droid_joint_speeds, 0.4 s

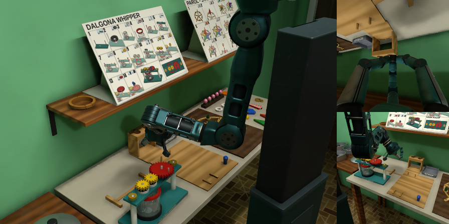R joints -33 -2 102 -42 -104 -10, 464 73 962, 76 -13 -64, 48 78 41, 8, tips 0 -15 152, 14 8 152, -5 3 151. Torso joints 832. Base. Camera -525 797 1698, 68 -57 -45, -64 -77 0

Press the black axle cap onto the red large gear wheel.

[-0.19, -0.25, 0.45, -0.06, -0.09, -0.19, 1.00, 0.000, 0.000, 0.000, -0.002, 0.000, 0.000, 0.002, 0.000, 0.000, 0.000, 0.000, 0.000, 0.000]
